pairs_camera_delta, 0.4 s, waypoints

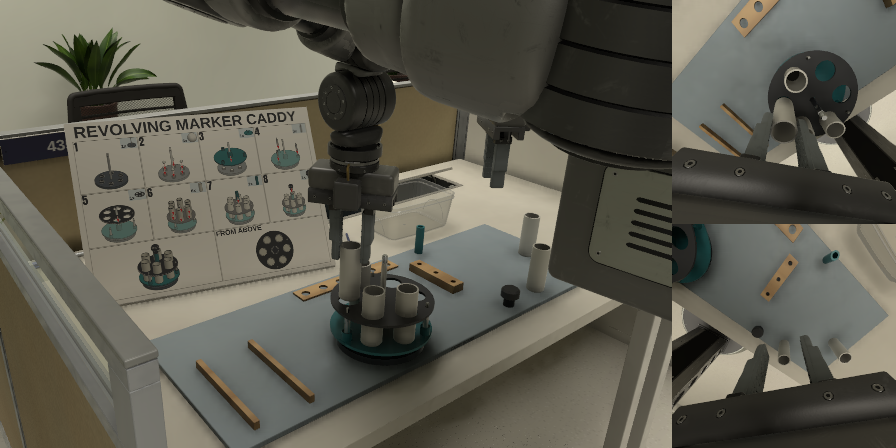R 255 -79 997, -2 92 39, -1 -39 92, 40. L 21 37 839, -2 92 40, 97 12 -22, 29. Base. Camera 1268, 3 -92 -39

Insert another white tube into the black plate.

R: position x=+72 y=+37 z=-2 rotation rx=+0.2 ry=-3.3 rz=-1.3 grip=+5 | L: position x=-1 y=+27 z=+12 rotation rx=+0.1 ry=+0.0 rz=+0.1 grip=-7 | base forward=+0 left=+0 turn_left=+0.0
